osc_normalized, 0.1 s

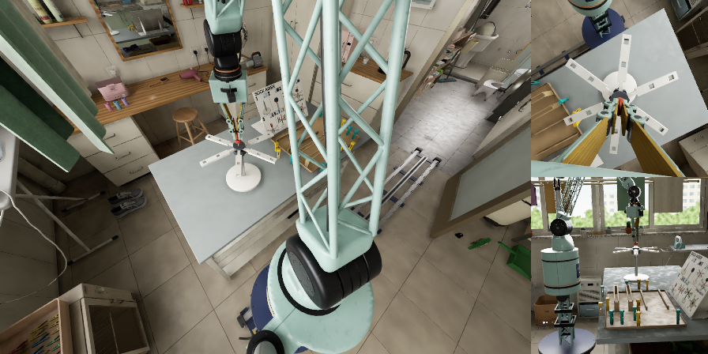R 599 -127 1152, 1 0 -100, 60 80 1, 7. Base. Camera 38 163 1643, 48 -38 -79, -62 -78 0

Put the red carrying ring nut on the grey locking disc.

[0.007, 0.001, -0.025, 0.000, 0.000, 0.000, 1.00, 0.000, 0.000, 0.000]
